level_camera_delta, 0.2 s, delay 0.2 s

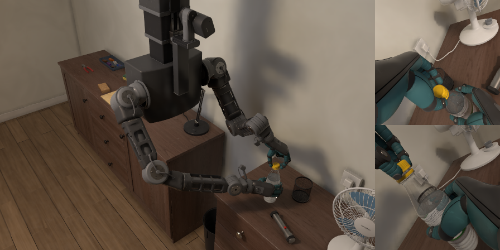R 397 1145 1178, 62 34 71, 75 0 -66, 46, tips 15 17 124, 21 76 125, 4 78 125, -12 82 121. L 391 1029 1166, 1 100 0, -98 1 19, 30, tips 15 -24 125, 24 -69 126, 6 -69 125, -10 -40 66. Base. Camera 2107, 0 57 82, 100 0 0

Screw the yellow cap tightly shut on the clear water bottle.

R500500500500500500485t503543485i499473493m500485496r500494499 L500500500501502501494t500501499i500508500m501507500r500500500
